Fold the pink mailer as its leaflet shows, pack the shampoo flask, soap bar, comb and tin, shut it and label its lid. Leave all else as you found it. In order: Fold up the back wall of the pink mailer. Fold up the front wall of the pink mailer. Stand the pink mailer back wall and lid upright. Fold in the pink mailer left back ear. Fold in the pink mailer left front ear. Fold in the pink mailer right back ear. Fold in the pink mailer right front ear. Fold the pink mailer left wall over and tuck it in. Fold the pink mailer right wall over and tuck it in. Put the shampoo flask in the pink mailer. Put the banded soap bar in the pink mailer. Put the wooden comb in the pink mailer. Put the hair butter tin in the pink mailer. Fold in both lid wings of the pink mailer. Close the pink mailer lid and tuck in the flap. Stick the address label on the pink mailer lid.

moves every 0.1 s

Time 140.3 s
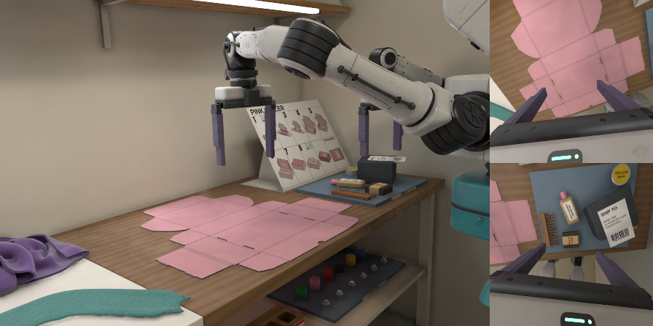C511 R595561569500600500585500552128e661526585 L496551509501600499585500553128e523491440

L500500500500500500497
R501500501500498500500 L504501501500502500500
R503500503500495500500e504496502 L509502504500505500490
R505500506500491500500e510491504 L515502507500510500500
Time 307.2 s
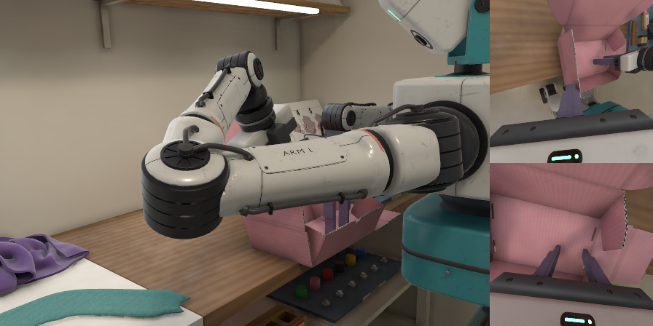C511 R548593498499600501564500577056e603534548 L515560449532589531562455565000e478528362

L498497513496500504500e491493526
L497498513496500504500
L498498513496500504500
L498498513495500504500
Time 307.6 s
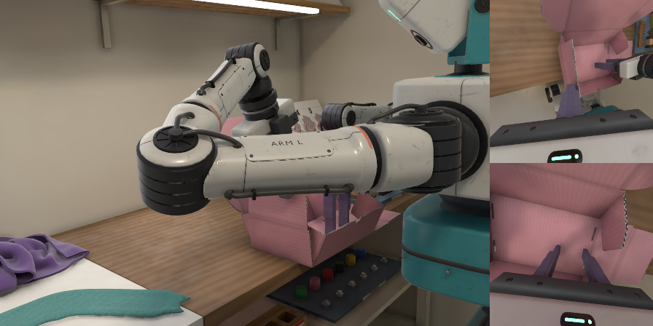C511 R548593498499600501564500577056e603534548 L515558455525593525565465568000e475525373

L498499513495500505500
L501500513496500505500
L502501513496500504500
L503501512495500504500
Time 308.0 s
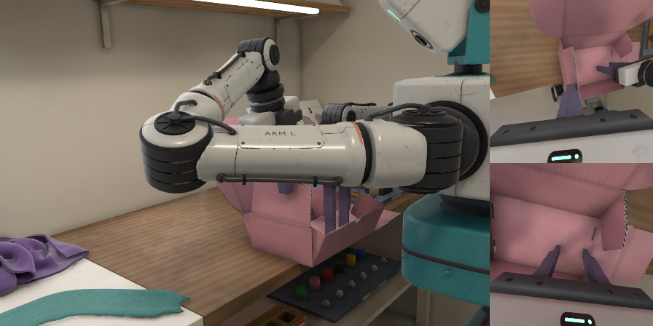C511 R548593498499600501564500577056e603534548 L515558460519596518567473569000e474522386

L503501512495500505500
L504502512495500505500
L504504511495500505500
L505505510495500505500e505488523
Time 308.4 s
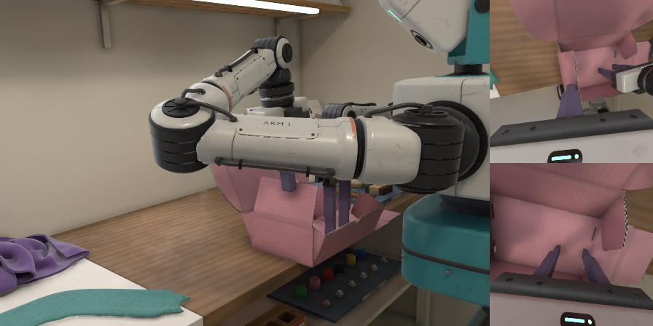C511 R548593498499600501564500577056e603534548 L517558465512599510568484571000e474519398

L506506509494500506500
L506507508495500505500e506486521
L506508507496500504500
L504508505497500503500
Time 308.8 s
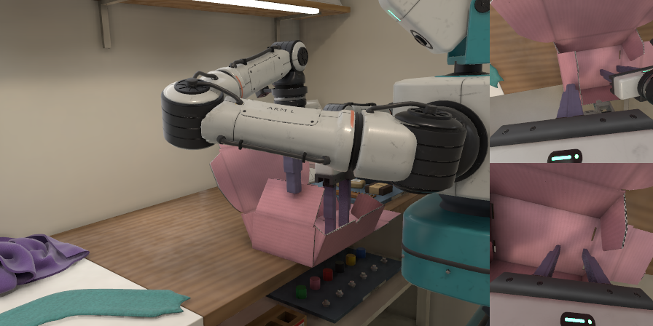C511 R548593498499600501564500577056e603534548 L520561468503600502569497572000e477513407

L503507504497500502500
L501504503
hold
L499502501
hold
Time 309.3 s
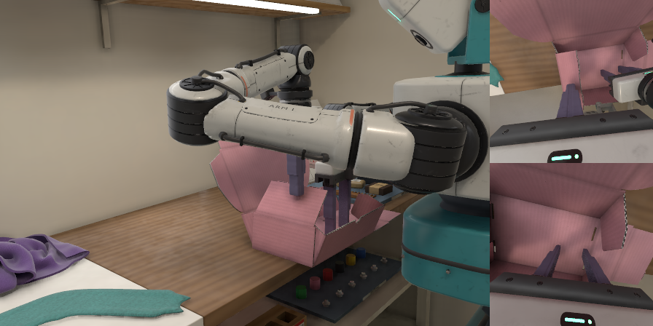C511 R548593498499600501564500577056e603534548 L521562469501600499569500572000e478513410

hold
L499504501
L500506502
L500509502e501500500
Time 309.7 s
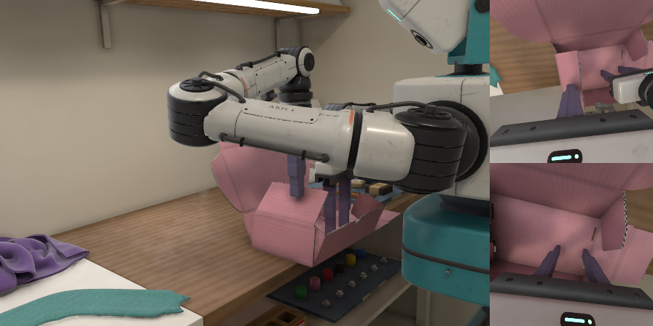C511 R548593498499600501564500577056e603534548 L521563470501600499569500572000e478513410

L500511502
L499511502
R501512500 L499511501
L499511501
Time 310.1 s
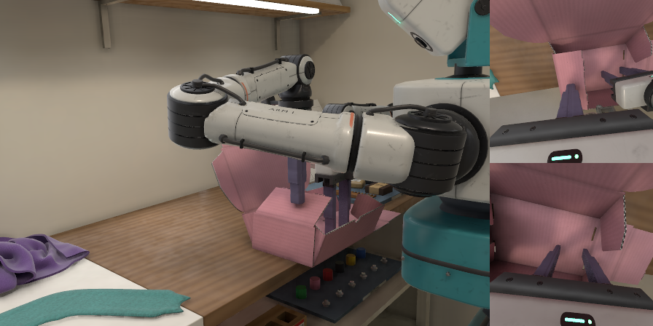C511 R548593498499600501564500577056e603534548 L522567470501600500569500572000e478514410

L499512501
L499512500
L498512499
L498512499
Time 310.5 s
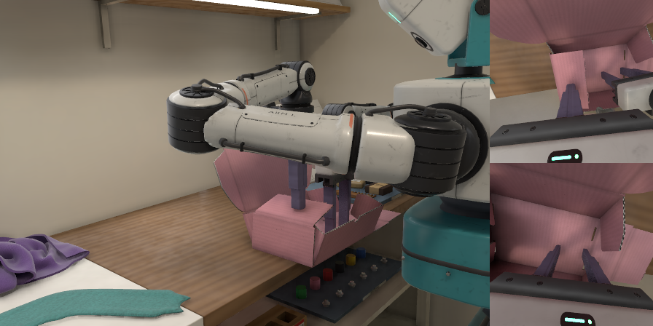C511 R548593498499600501564500577056e603534548 L522570471501600501569499572000e478516410

R501513501 L497512498
hold
hold
hold
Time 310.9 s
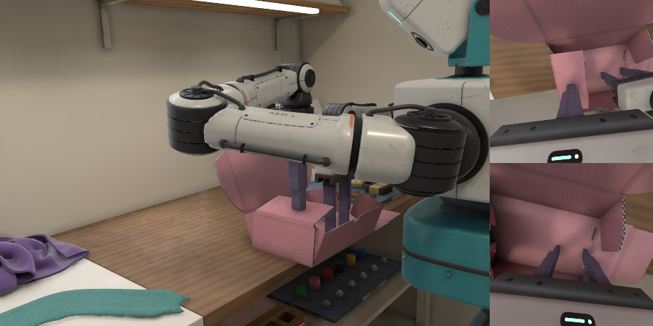C511 R548593498499600501564500577056e603535548 L522571471502600501569498572000e477517410

hold
hold
L496507497
L497504497
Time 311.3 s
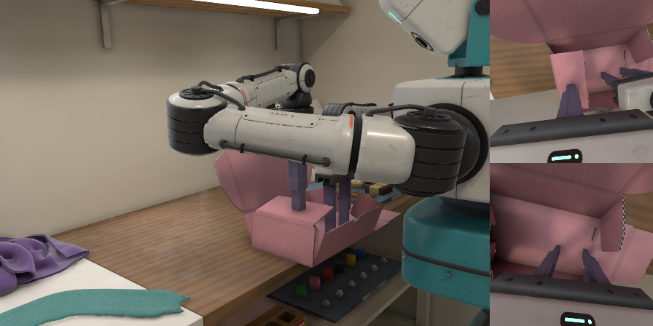C511 R548593498499600501564500577056e603535548 L522571471502600501569498572000e477517410

L497501498
L498498498
L498496498
L497495498
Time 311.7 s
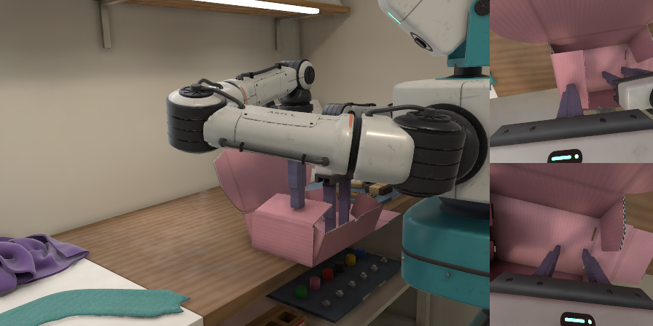C511 R548593498499600501564500577056e603535548 L521569470501600500569500572000e478516410

L496495497
L494496495
L494497494
L494497495
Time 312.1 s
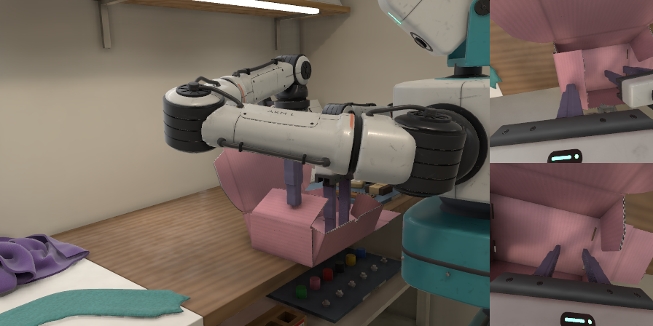C511 R548593498499600501564500577056e603535548 L519567467501600500569500572000e477515407

L495498496
L496499498
hold
hold
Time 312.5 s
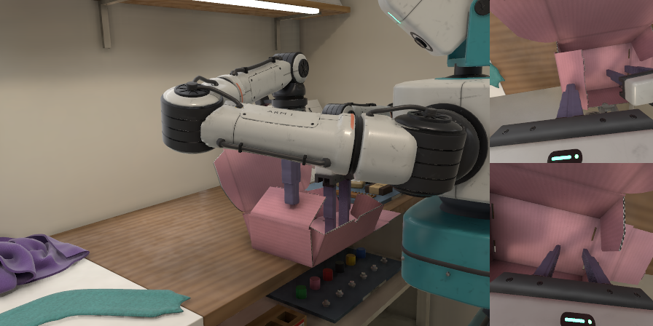C511 R548593498499600501564500577056e603535548 L518566466501600499569500572000e477515405

L499501501
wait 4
L498502502
hold
hold
hold
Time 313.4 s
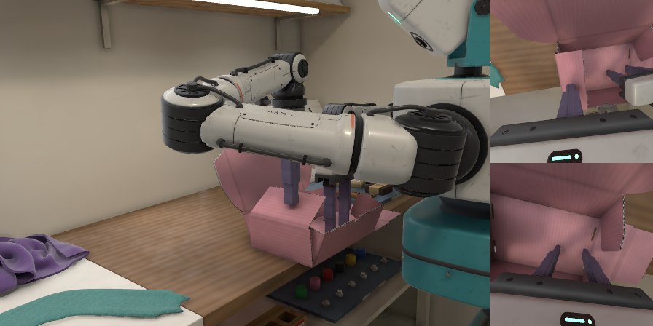C511 R548593498499600501564500577056e603535548 L518566466501600499569500572000e477515405

R501509501
R501504501
R501497501
R501488501500502500500
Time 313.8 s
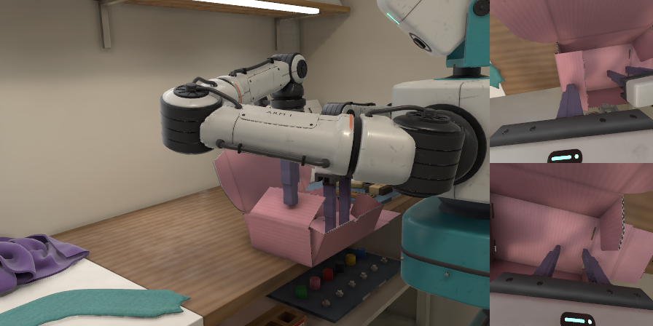C511 R548592498500600500564500577056e603534548 L518566467501600499569500572000e477515405

R500481501500501500500
R500479501500498500505
R501478503500492500500
R502477504500486500504
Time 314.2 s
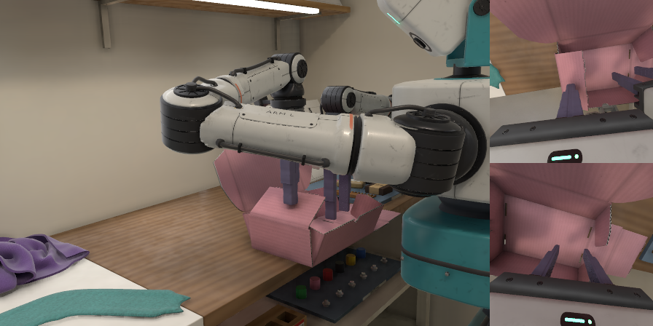C511 R548582499500600500558500581061e603530548 L518566467501600499569500572000e477515405

R503477505500484500500e504481501
R503479505500484500500e507475502
R503483505500483500500
R503488505500483500504
